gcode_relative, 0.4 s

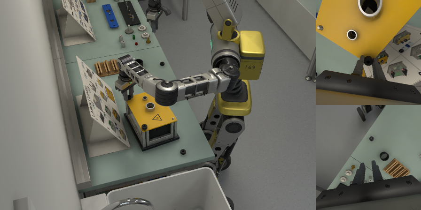R 399 -300 213, 0 0 -100, 30 95 0, 20. L 487 168 147, 0 0 -100, 63 78 0, 24. Base. Camera 239 1504 1475, 6 -70 -72, -100 -8 0

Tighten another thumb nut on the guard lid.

T2 G91 G1 X0.0 Y0.0 Z0.0 A0.0 B0.0 C0.0 S39.3
